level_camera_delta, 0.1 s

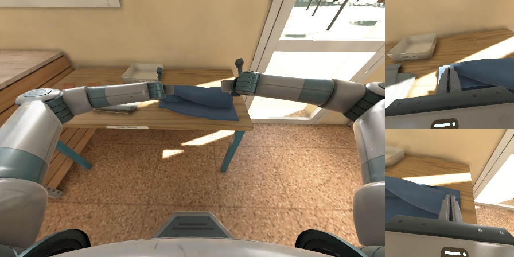R 191 387 630, -1 57 82, 100 0 1, 4. L -162 436 704, -1 50 87, 100 0 1, 5. Base. Head 0 49. Camera 529, 0 76 66, 100 0 0

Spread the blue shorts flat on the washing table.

R500532477500500500496 L499516489502500500495 B500500500
